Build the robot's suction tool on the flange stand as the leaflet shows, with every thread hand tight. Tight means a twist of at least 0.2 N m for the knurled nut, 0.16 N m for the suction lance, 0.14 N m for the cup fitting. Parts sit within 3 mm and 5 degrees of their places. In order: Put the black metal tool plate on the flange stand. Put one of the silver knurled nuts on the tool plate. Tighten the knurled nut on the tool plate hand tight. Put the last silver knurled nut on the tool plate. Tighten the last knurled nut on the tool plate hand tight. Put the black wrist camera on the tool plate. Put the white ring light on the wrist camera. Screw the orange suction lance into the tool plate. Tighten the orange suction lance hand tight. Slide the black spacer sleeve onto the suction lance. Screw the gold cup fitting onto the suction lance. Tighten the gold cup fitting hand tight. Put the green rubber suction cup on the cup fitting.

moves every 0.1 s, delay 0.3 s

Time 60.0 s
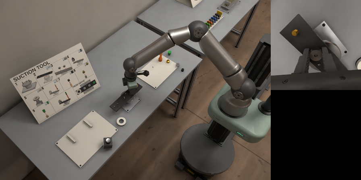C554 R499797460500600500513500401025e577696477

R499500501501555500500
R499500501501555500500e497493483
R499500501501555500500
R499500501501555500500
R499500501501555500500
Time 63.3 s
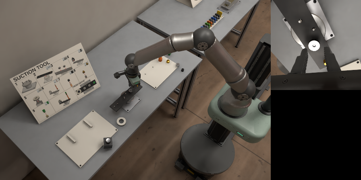C554 R502790463500600500455500589033e578683451

R540505533500483500500e523489516
R540507534500483500500e522492516
R539508534500483500500e521494516
R539508534500484500500
R540509533500484499500
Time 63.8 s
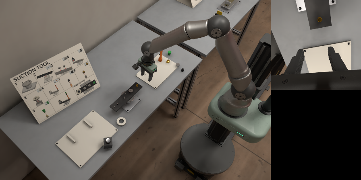C554 R523787481500600500428500570049e593675460

R540509533500484499500
R540508533500483500500
R540508534500483500500e520499518
R539508534500484500500e520501519
R540509533500484499500e520502519
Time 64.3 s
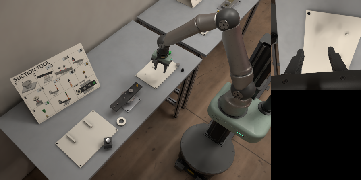C554 R545792500500600500410500544049e604672468

R539508533500484500500
R536508530500485500500
R531507526500487500500
R518504515500492500500
hold
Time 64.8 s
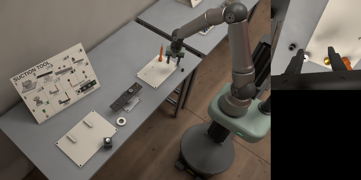C554 R567797518500600500401500514049e615672478

R500500500
hold
R500502500
R500513501
R500525501500501499500
